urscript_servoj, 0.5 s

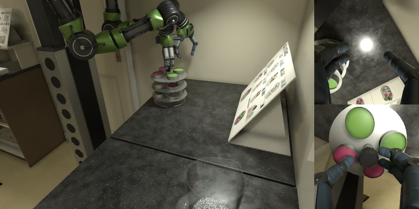R joints -38 10 99 41 -103 104, 387 107 1047, 1 0 -100, 58 -82 1, 41, tips 0 -30 145, 12 28 146, -12 28 146. L joints 6 -14 125 -24 -78 -143, 411 300 1045, 0 0 -100, 71 70 0, 60, tips 0 39 145, 12 -38 146, -12 -38 147. Torso joints 816. Base. Camera 771 -762 1353, -41 78 -48, 90 43 -7
servoj([-0.6651, 0.1700, 1.7351, 0.7102, -1.7908, 1.8184]) # right
rq_move(171) # right
set_thumb([0.000, -0.030, 0.145]) # right
set_index([0.012, 0.028, 0.146]) # right
set_middle([-0.012, 0.028, 0.146]) # right
servoj([0.1008, -0.2455, 2.1733, -0.4256, -1.3652, -2.4971]) # left
rq_move(133) # left
set_thumb([0.000, 0.039, 0.145]) # left
set_index([0.012, -0.038, 0.146]) # left
set_middle([-0.012, -0.038, 0.147]) # left
set_torso([0.816])
set_base([0.000, 0.000, 0.0000])

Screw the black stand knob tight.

servoj([-0.6678, 0.2364, 1.6483, 0.7442, -1.9916, 1.5646]) # right
rq_move(173) # right
set_thumb([0.000, -0.029, 0.145]) # right
set_index([0.012, 0.027, 0.146]) # right
set_middle([-0.012, 0.027, 0.146]) # right
servoj([0.1008, -0.2465, 2.1745, -0.4254, -1.3653, -2.4971]) # left
rq_move(132) # left
set_middle([-0.012, -0.039, 0.147]) # left
set_base([0.000, 0.000, 0.0002])
